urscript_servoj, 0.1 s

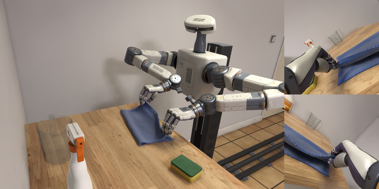R joints 98 -2 -106 121 -150 115 -58, 457 77 59, 57 -3 -82, 82 -5 57, 0, tips 16 38 125, 23 52 126, 4 49 126, -13 47 121, -28 49 110. L joints 63 99 -79 138 4 -35 88, 486 350 58, 57 -4 -82, -82 5 -57, 0, tips 15 -37 126, 23 -51 126, 4 -49 126, -12 -47 122, -28 -49 109. Torso joints 627. Camera 915 981 521, -41 -83 -38, -90 43 4
servoj([1.7160, -0.0337, -1.8525, 2.1202, -2.6148, 2.0105, -1.0192]) # right
rq_move(255) # right
set_thumb([0.016, 0.038, 0.125]) # right
set_index([0.023, 0.052, 0.126]) # right
set_middle([0.004, 0.049, 0.126]) # right
set_ring([-0.013, 0.047, 0.121]) # right
set_little([-0.028, 0.049, 0.110]) # right
servoj([1.1034, 1.7293, -1.3795, 2.4054, 0.0722, -0.6160, 1.5335]) # left
rq_move(255) # left
set_thumb([0.015, -0.037, 0.126]) # left
set_index([0.023, -0.051, 0.126]) # left
set_middle([0.004, -0.049, 0.126]) # left
set_ring([-0.012, -0.047, 0.122]) # left
set_little([-0.028, -0.049, 0.109]) # left
set_torso([0.627])

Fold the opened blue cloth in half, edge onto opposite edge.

servoj([1.7265, -0.0295, -1.8458, 2.1186, -2.6023, 2.0018, -1.0243]) # right
set_thumb([0.017, 0.059, 0.117]) # right
set_index([0.020, 0.039, 0.121]) # right
set_middle([0.004, 0.043, 0.123]) # right
set_ring([-0.013, 0.047, 0.122]) # right
set_little([-0.027, 0.049, 0.110]) # right
servoj([1.1046, 1.7266, -1.3683, 2.4031, 0.0934, -0.6169, 1.5182]) # left
set_thumb([0.017, -0.061, 0.117]) # left
set_index([0.020, -0.039, 0.121]) # left
set_middle([0.004, -0.042, 0.123]) # left
set_little([-0.028, -0.050, 0.109]) # left
